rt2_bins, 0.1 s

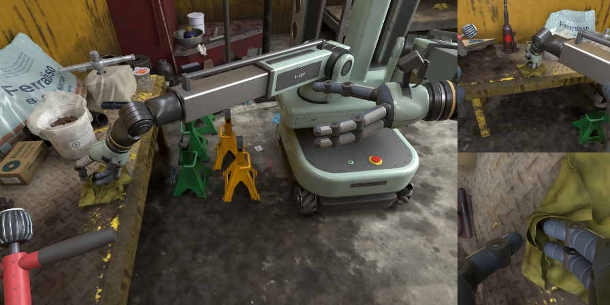R 400 -892 497, -2 -68 -73, -29 71 -65, 19, tips 0 -19 145, 12 17 147, -12 17 147. L 540 -370 759, -27 -95 -18, -96 28 0, 126, tips 0 75 145, 12 -74 147, -12 -74 147. Camera 916 -546 1024, -73 3 -68, 8 100 -4

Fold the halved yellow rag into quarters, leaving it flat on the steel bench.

0 128 128 128 128 128 128 216 128 128 128 128 128 128 128 128 128 128 128 128 128 128 128 0 128 128 128 128 128 128 128 128 128
